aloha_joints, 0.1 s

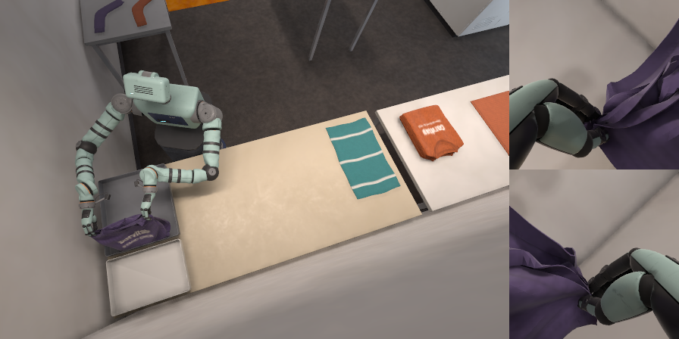R joints 72 48 -36 81 46 -48 48, 754 -186 257, 61 16 -78, 75 19 63, 0, tips 15 36 103, 17 49 106, 4 48 106. L joints 79 27 -47 98 35 -113 104, 651 40 257, 62 10 -78, -77 -13 -63, 3, tips 13 -35 103, 18 -50 106, 5 -49 106. Torso joints 192. Base. Camera 770 531 1430, -34 -2 -94, -13 99 3
[1.380, 0.477, -0.821, 1.710, 0.609, -1.976, 1.824, 0.03, 0.013, -0.035, 0.103, 0.018, -0.050, 0.106, 0.005, -0.049, 0.106, 1.258, 0.839, -0.623, 1.405, 0.810, -0.836, 0.831, 0.00, 0.015, 0.036, 0.103, 0.017, 0.049, 0.106, 0.004, 0.048, 0.106, 0.192, 0.000, 0.000, 0.000]

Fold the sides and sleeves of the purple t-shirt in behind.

[1.346, 0.458, -0.833, 1.748, 0.595, -2.022, 1.857, 0.00, 0.018, -0.064, 0.086, 0.016, -0.026, 0.094, 0.004, -0.036, 0.099, 1.201, 0.867, -0.617, 1.475, 0.778, -0.844, 0.875, 0.00, 0.017, 0.064, 0.086, 0.016, 0.024, 0.093, 0.004, 0.036, 0.099, 0.192, 0.000, 0.000, 0.000]
